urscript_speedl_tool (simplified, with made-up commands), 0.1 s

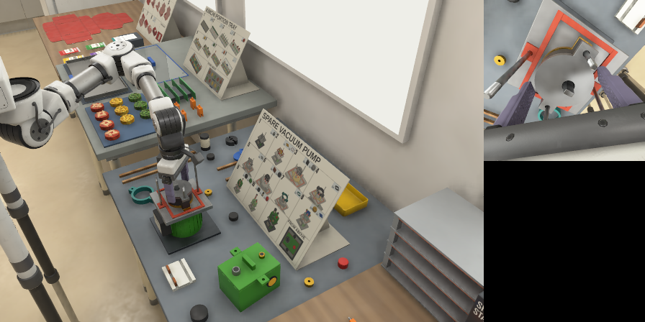R -209 791 934, 0 100 0, -29 0 -96, 88. Base. Camera 953, -2 60 80, 100 3 0

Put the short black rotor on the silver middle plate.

speedl(in_tool([-0.001, 0.001, -0.078, 0.00, 0.00, 0.00]), a=5)
rq_move(51)
set_base([0.000, 0.000, 0.00])
